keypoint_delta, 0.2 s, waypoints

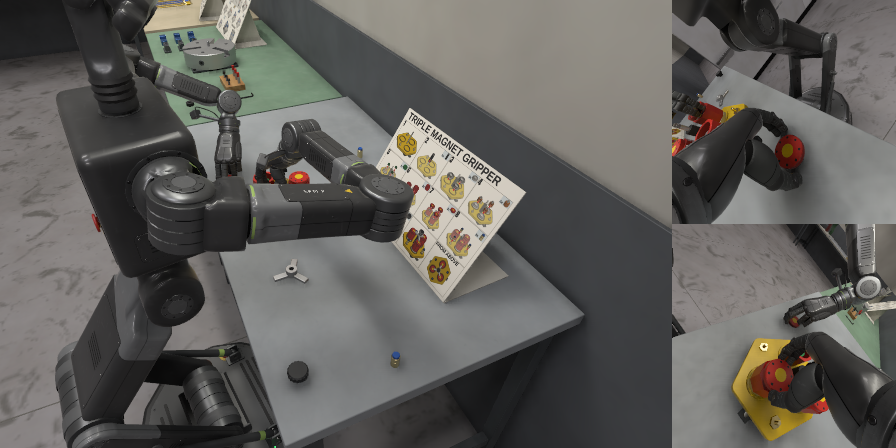R -163 669 919, 0 100 0, -74 0 67, 48, tips 15 14 124, 24 77 125, 6 77 126, -11 43 56, -22 42 51. L -334 756 1109, 0 100 0, 1 0 100, 69, tips 15 -5 124, 24 -89 126, 6 -89 126, -10 -40 66, -21 -39 59. Base. Camera 1597, 0 65 76, 100 0 0

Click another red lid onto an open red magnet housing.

R500505499489500510511500490t502522496i499488498m500489498r500500500l501499501 L500501500500500504500500495t500500500i500499500m500499500r500500500l501500500 B500500500
